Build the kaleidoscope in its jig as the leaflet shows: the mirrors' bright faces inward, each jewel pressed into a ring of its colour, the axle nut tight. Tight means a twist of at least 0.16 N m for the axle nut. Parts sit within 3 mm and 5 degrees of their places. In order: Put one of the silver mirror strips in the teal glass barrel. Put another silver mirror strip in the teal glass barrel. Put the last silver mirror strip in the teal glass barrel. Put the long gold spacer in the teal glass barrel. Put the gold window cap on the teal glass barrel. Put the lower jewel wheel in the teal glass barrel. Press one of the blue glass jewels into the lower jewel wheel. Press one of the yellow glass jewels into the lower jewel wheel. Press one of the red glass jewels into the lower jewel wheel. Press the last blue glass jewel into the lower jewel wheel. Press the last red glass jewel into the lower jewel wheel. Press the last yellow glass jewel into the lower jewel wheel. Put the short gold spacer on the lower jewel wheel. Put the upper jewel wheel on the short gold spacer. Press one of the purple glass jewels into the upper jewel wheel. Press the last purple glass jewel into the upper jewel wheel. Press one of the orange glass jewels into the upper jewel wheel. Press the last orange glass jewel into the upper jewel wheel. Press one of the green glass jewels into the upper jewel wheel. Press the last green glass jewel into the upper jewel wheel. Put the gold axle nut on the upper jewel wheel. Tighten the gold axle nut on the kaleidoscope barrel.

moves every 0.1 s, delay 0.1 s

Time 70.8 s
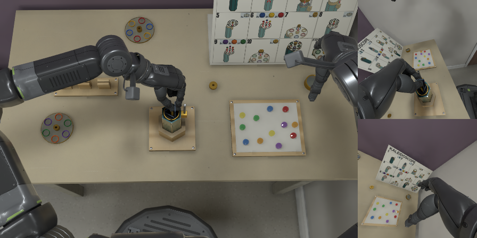C573 R573675331501600500524500597096t515488623i521606624m504606625r487607622l472604602e610673258 L499723328513593464404503473000t517459624i519448626m506455563r490457556l478458551e398677308

L500502499
L500502499
L500502499
L499502499
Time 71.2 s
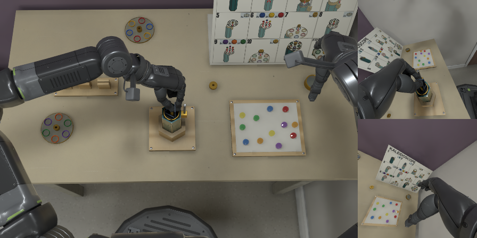C573 R573675331501600500524500597096t515488623i521606624m504606625r487607622l472604602e610673258 L499725328513593464404503473000t517459624i519448626m506455563r490457556l478458551e398677308

L499502499
L500502499
L500502499
L500502499
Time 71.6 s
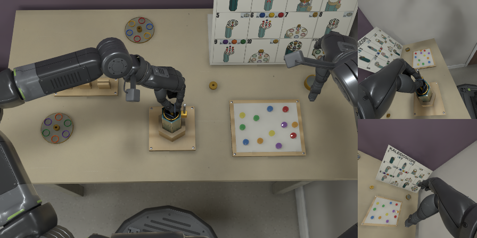C573 R573675331501600500524500597096t515488623i521606624m504606625r487607622l472604602e610673258 L499726328513593465404503473000t517459624i519448626m506455563r490457556l478458551e398678308

L499502499e501498500
L499502499
L499502499
L499503499
